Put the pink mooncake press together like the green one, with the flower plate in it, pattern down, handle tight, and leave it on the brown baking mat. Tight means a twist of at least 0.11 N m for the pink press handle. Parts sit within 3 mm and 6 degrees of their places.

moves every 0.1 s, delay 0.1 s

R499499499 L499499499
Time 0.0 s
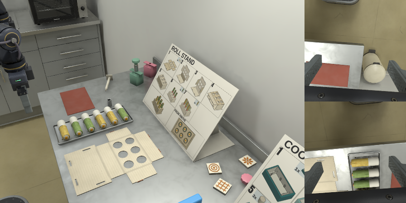C535 R391634433500600499455500589110e346556372 L348622509500600500455500589110e270555501

hold
R499500499500498500500
R499500499500496500500
R499499499500493500500 L499500500
R499498498500490500500
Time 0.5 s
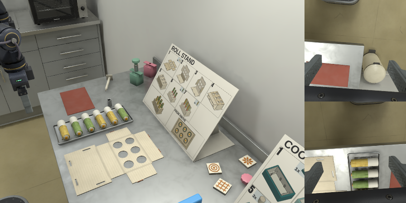C535 R391634433500600499452500587110e346556372 L348622509500600500455500589110e271555501

R499498498500487500500
R499499497500484500500
R499499497500482500500
R499498496500480500500
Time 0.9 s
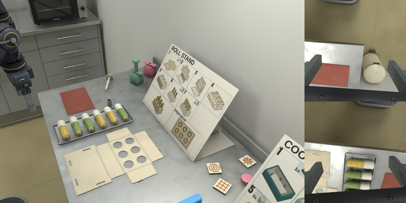C535 R391634432500600499435500576110e346556371 L348622509500600500455500589110e271555501

R499498496500477500500
R498498496500474500500e495498499
R498498495500472500500
R498498495500470500500
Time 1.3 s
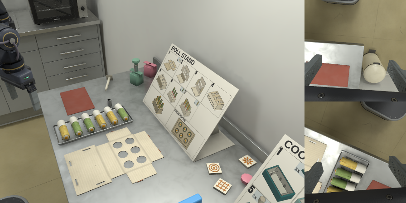C535 R391633431500600499413500550110e345556370 L348622509500600500455500589110e271555501

R499498495500468500500
R499498495500467500500
R499498495500467500500
R498498494500465500500e495499497
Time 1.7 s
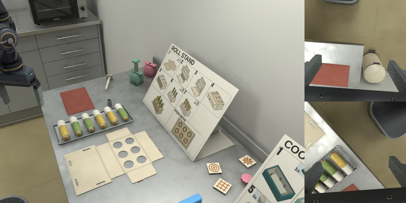C535 R391633429500600499400500507110e344556369 L348622509500600500455500589110e271555501

R498497494501464500500
R498497494501464500500
R499498494500464500500
R498498494500464499500
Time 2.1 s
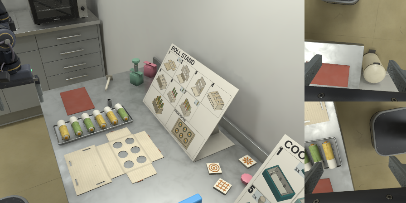C535 R390632427500600500410500457110e342556367 L348622509500600500455500589110e271555501

R498498494500463499500
R498497495500463500500e495499499
R498498495500465500500
R498498495500466500500
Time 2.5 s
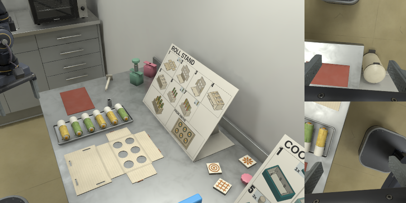C535 R390631424500600500438500421110e341556366 L348622509500600500455500589110e271555501

R498498494500468500500
R499498495500469500500
R499498496500470500500
R498498496500472500500
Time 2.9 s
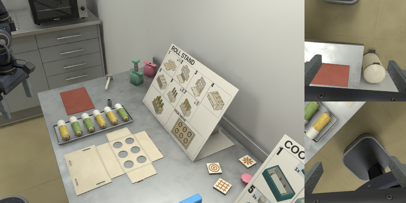C535 R389631423500600501480501402110e339555365 L348622509500600500455500589110e271555501

R498498496500474500500
R498499496500477500500
R499499497500480499500
R499499497500482499500
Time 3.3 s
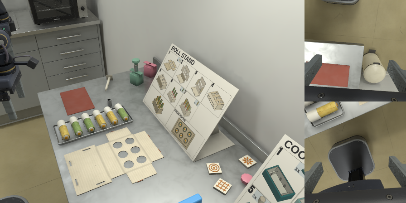C535 R389630421500600500521500402110e339555364 L348622509500600500455500589110e271555501

R498498497500485500500
R498499498500488500500
R499499498500491500500
R499499498500494500500
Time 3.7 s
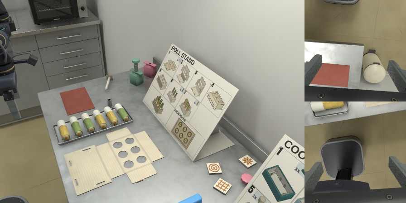C535 R389630420500600500541500409110e338555363 L348622509500600500455500589110e271555501

R499499499500496500500
hold
hold
hold
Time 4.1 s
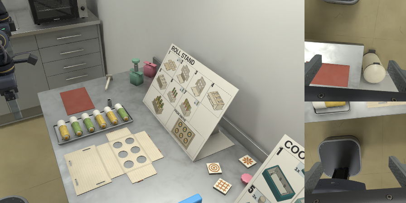C535 R389630420500600500545500411110e338555363 L348622509500600500455500589110e271555501

hold
hold
R498499499
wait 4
B502495501
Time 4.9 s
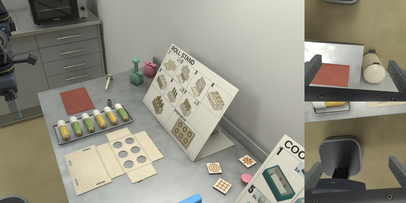C535 R388630420500600500545500411110e337555362 L348622509500600500455500589110e271555501

B505488504
B509478506
B512470508
B516462511
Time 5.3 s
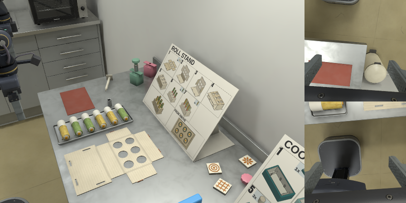C535 R393630417500600500546500411110e342555360 L351622506500600500454500589110e274555498

B519456513
B522449515
B524445516
B526439518
